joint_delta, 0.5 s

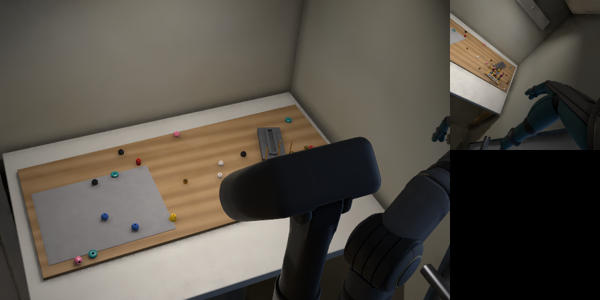R joints 51 -9 -2 85 29 81 -52, 330 -217 441, 0 0 -100, 100 0 0, 81, tips 13 -10 103, 18 89 104, 3 90 105. Torso joints 583. Base. Camera -443 296 1160, 74 -9 -67, -8 -100 5

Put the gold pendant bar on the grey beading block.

R500500501500499500501500 B596528550
